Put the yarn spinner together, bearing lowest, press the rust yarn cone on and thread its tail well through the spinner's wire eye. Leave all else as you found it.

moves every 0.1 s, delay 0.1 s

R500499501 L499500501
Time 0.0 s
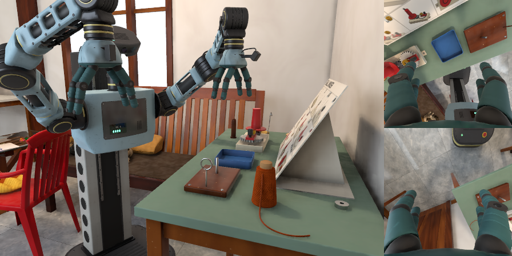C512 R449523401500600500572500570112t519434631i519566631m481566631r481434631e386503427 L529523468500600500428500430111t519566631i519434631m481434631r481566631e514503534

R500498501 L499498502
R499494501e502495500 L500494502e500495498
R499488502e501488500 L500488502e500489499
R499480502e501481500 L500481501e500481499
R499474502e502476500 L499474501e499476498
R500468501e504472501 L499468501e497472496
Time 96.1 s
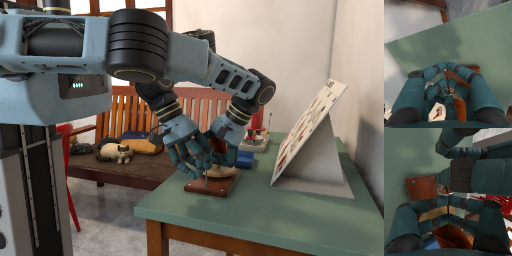C512 R508562417453587518420450532000t519495608i519505608m481505608r481496608e475496359 L501561401546588490428543554000t519505632i519491631m481491631r481507631e503488473

Li500505500m500506500r500494500
R499499500 Li500507499m500507499r500494499
Li500508499m500508499
Lt500496498i500505498m500505498
Lt500488494i500516492m500516492r500483491
Lt500479487i500530481m500530481r500468480
Lt500471479i500541467m500541467r500458465
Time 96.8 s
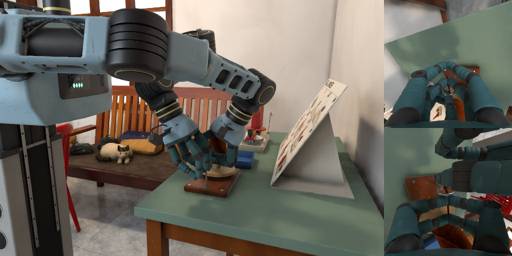C512 R508562417453587518420450532000t519495608i519505608m481505608r481496608e475496359 L501561401546588490428543554000t519503632i519492633m481493633r481505633e503488473

L499500498t500470478i500543464m500542464r500457462
Lm500542464
hold
hold
hold
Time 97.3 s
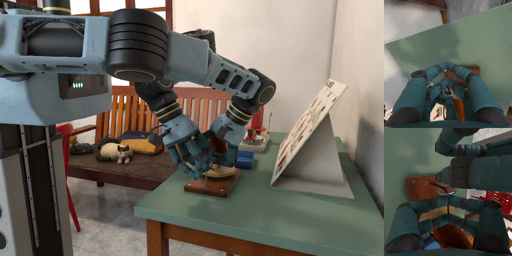C512 R508562417453587518420450532000t519495608i519505608m481505608r481496608e475496359 L501561401546588490428543554000t519502631i519493632m481494632r481503632e503488473

hold
hold
hold
Lt499503500i500503499m500502499r500501499
hold
hold
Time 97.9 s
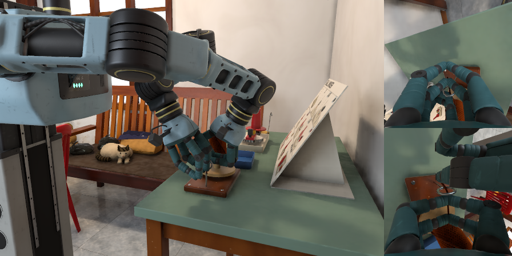C512 R508562417453587518420450532000t519495608i519505608m481505608r481496608e475496359 L501561401546588490428543554000t519503631i519492632m481494632r481504632e503488473

Lt500489494i500518491m500517491r500483491
Lt500482490i500528483m500527484r500473483
Lt500480488i500530480m500530480r500470480
Lt500478487i500533476m500533477r500468477
Lt500477486i500535474m500534475r500466475
Lr500466474
Lt500479486i500534475m500533476r500467475
hold
Lt500477486i500536473m500535474r500465474
Lt500475483i500539468m500538469r500462469
Lt500476484i500538469m500537470r500463470
Li500538470m500537471
Li500538469m500537470
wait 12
Lt500479487i500534474m500533475r500467475
Lt500494495i500516489m500515489r500485489
Lt500510500i500495498m500494498r500506498
Lt500514501i500488500m500487500r500513500
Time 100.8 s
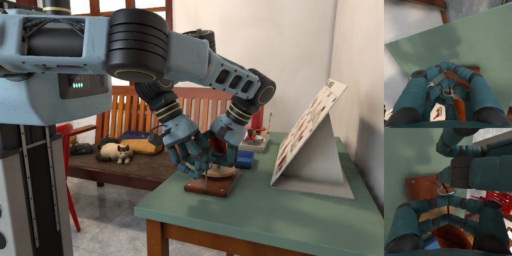C512 R508562417453587518420450532000t519495608i519505608m481505608r481496608e475496359 L501561401546588490428543554000t518504630i519494631m481495631r481505631e503488473

Li500488501
hold
hold
hold
hold
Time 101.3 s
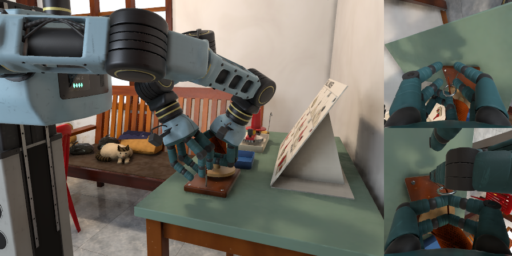C512 R508562417453587518420450532000t519495608i519505608m481505608r481496608e475496359 L501561401546588490428543554019t518518631i519482631m481482631r481518631e503488473

L500503501
L502506501
L503507501
L502505500
L501503500
hold
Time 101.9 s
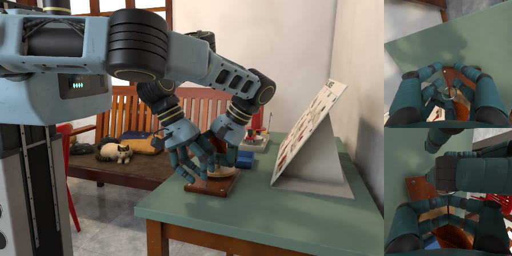C512 R508562417453587518420450532000t519495608i519505608m481505608r481496608e475496359 L502563401546588490428543554019t518518631i519482631m481482631r481518631e503489473

hold
hold
Lt500495500i500505500m500505500r500495500
hold
Lt500495500i500505500m500505500r500495500
Lt500495500i500506500m500505500r500495500
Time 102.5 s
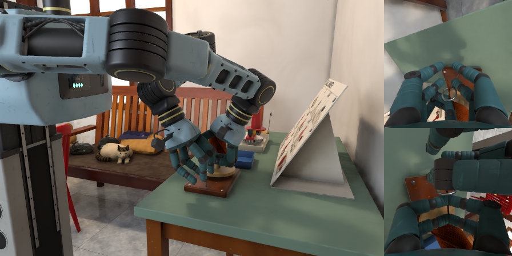C512 R508562417453587518420450532000t519495608i519505608m481505608r481496608e475496359 L502564401546588490428543554013t518514631i519485631m481485631r481515631e504489473

Lt500495500i500505500m500505500r500495500
Lt500495500i500506500m500505500r500495500
Lt500495500i500506500m500505500r500495500
Lt500495500i500506500m500505500r500495500
Lt500495500i500506500m500505500r500494500
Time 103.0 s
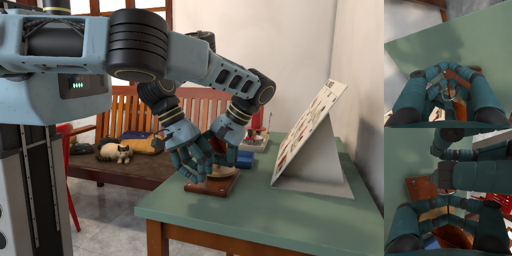C512 R508562417453587518420450532000t519495608i519505608m481505608r481496608e475496359 L502564401546588490428543554000t518507631i519493631m481492631r481509631e504489473

Lt500494499i500507499m500507499r500493499
Lt500494499m500508499r500492499
Lt500490495i500515492m500515493r500485493
Lt500480489i500530481m500530482r500470482
Lt500471480i500542466m500542467r500458466
Lt500469478i500544462m500544462r500455461
hold
Lr500458464
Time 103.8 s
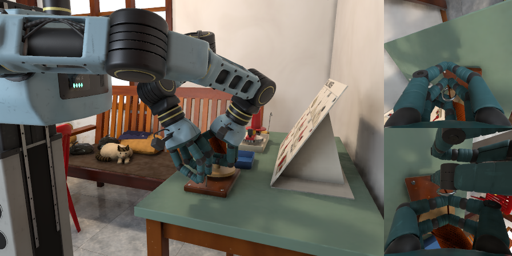C512 R508562417453587518420450532000t519495608i519505608m481505608r481496608e475496359 L502563401546588490428543554000t518503631i519494633m481495632r481505632e503489473

Lm500541464
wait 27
Rt500510491i500485485m500485485r500515485
Rt500500497i500496494m500496494r500504494
Rt500490500i500509500m500509500r500491500
Rt500487501i500513501m500513501r500487501
Rt500490502
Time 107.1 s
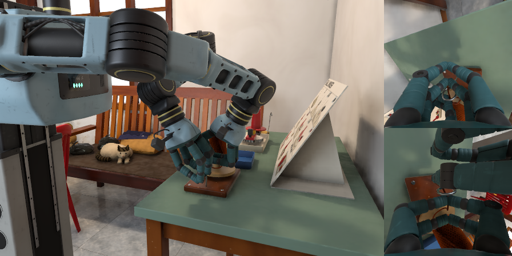C512 R508562417453587518420450532000t519492607i519506607m481507607r481494607e475496359 L502563401546588490428543554000t518503631i519494633m481495632r481505632e504489473

hold
hold
hold
R501496499
R504490497
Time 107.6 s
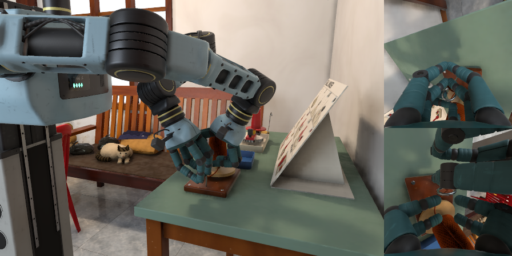C512 R508562417453587518420450532019t519482609i519518609m481518609r481482609e475496359 L502563401546588490428543554000t518503631i519494633m481495632r481505632e504489473

R508480495 L496501497
R513471493 L491502491
R517464492 L484505485496500501500
R519461492 L479508481490500504500
R519461492 L476513481485500506500
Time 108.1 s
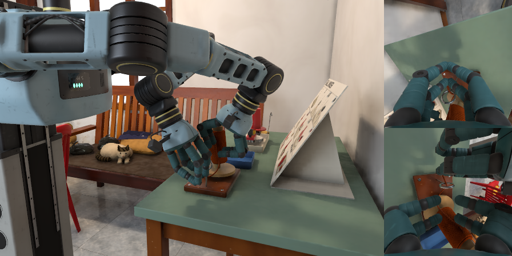C512 R512554415454587519420450532020t519482609i519518609m481518609r481482609e476493361 L500564399545588490428543554000t518503631i519494633m481495632r481505632e503490470

R518463494 L475518483482500507500
R514471495 L475520486482500507500
R507482497 L477519490483500506500i500543463
L483515493487500505500t500475483i500540468m500537470r500463470
L489509496t500492493i500520486m500518487r500482487
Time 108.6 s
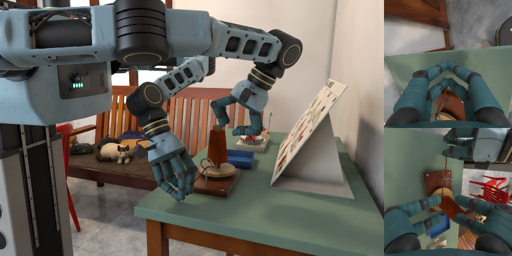C512 R519541412453587519420450532020t519482609i519518609m481518609r481482609e476489368 L491571391538588471424548544000t518503631i519494633m481495632r481505632e503498471

Lt500510499i500495497m500494498r500506498
Lt500515500i500487499m500486499r500514499
Lm500485500r500515500
Lm500490501r500510501
L499499500
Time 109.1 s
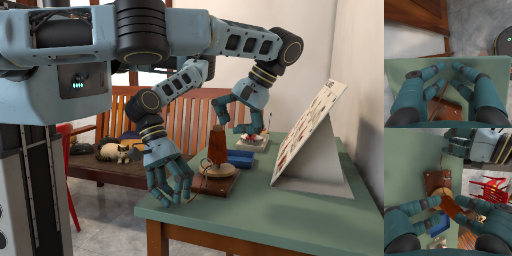C512 R519540412453587518420450532020t519482609i519518609m481518609r481482609e476489368 L489573390536586465423549540015t518516631i519485631m481485631r481515631e503500473

Lm500499500
hold
hold
hold
hold
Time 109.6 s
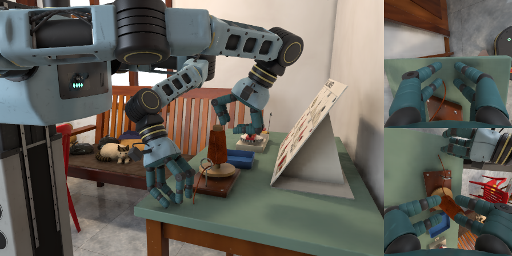C512 R519540412453587518420450532020t519482609i519518609m481518609r481482609e476489368 L489573390536586465423549540021t518519631i519481631m481481631r481518631e503500473

hold
hold
hold
hold
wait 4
L496490503
